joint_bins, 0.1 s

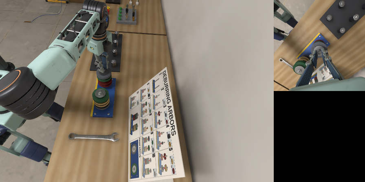R joints 22 65 99 111 -63 88 -72, 368 265 173, 0 1 -100, 30 95 1, 18. Torso joints 331. Base. Camera 600 -221 758, -6 56 -83, 97 23 9

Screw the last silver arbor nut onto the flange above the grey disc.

129 121 124 128 133 122 168 15 127 128 128 128
